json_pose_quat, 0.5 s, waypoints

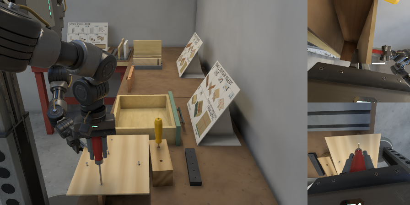R 385 -366 1005, 0 -2 -100, -98 -20 0, 27. L 301 -171 888, 68 -73 0, 0 0 100, 5. Base. Camera 560 -995 1469, -1 91 -42, 100 2 0
{"right": {"position": [0.385, -0.366, 1.005], "rotation": [0.006, 0.776, -0.631, 0.006], "gripper": 0.027}, "left": {"position": [0.301, -0.171, 0.888], "rotation": [0.660, 0.657, 0.257, 0.258], "gripper": 0.005}, "base": [0.000, 0.000, 0.000]}

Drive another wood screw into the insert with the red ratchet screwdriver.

{"right": {"position": [0.385, -0.367, 0.995], "rotation": [0.001, 0.645, -0.764, 0.002], "gripper": 0.000}, "left": {"position": [0.303, -0.172, 0.887], "rotation": [0.659, 0.654, 0.262, 0.262], "gripper": 0.000}, "base": [0.001, 0.000, 0.000]}
